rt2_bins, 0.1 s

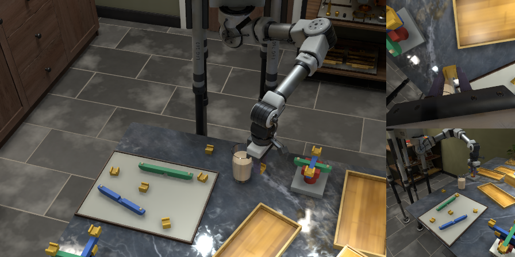R 751 71 150, 0 0 -100, 85 -53 0, 30. Base. Camera 1881 -45 1358, -73 -6 -68, -5 100 -4

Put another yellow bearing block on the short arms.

0 120 145 133 128 128 136 210 128 128 128
